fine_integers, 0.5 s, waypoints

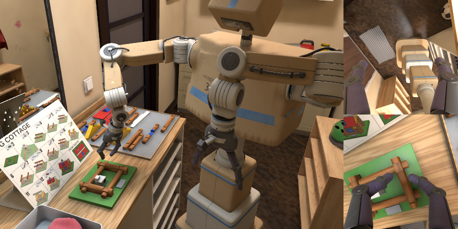R 363 -395 91, 15 -27 -95, -99 -4 -15, 28, tips 0 -23 146, 0 22 146. L 375 163 338, 0 0 -100, 0 -100 0, 126, tips 0 75 146, 0 -74 147. Base. Camera 908 480 841, -65 -60 -48, -69 72 3
36281,-39472,9139,21521,-21190,4606,2821,0,-2271,14575,0,2210,14638,37509,16297,33778,-31415,3,46,12610,0,7456,14601,0,-7405,14655,0,0,0

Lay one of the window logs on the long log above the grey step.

20243,-45958,9180,15785,-26963,2684,2831,0,-2277,14573,0,2143,14638,37475,16276,33793,-31404,1,46,12610,0,7456,14601,0,-7405,14655,9,6,-1
